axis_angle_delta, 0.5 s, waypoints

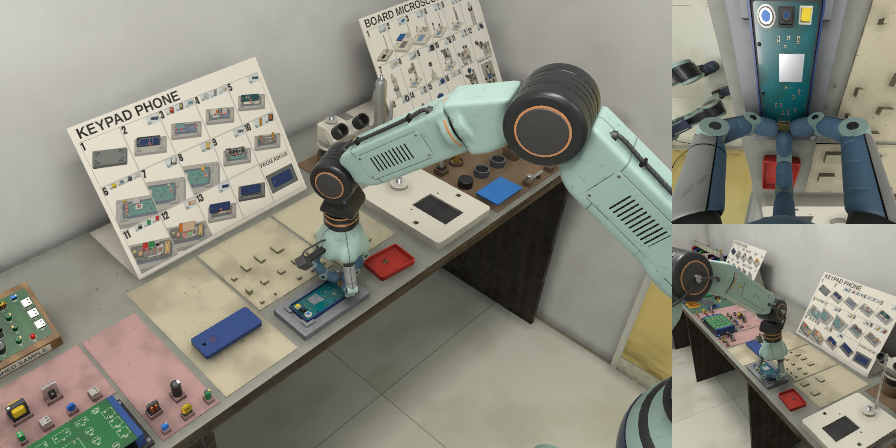R 552 -14 18, -2 -5 -100, 66 -75 3, 8, tips 0 -16 133, 14 8 133, -3 2 130. Camera 159 778 866, 36 -69 -63, -89 -46 0

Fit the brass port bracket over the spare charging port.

position: 0.0 0.0 -0.6; rotation: -0.52 0.85 -0.01 0.4; gripper: 0.0; thumb: 0.0 0.7 -0.5; index: -0.9 -0.9 -0.7; middle: 0.5 -0.2 -0.3
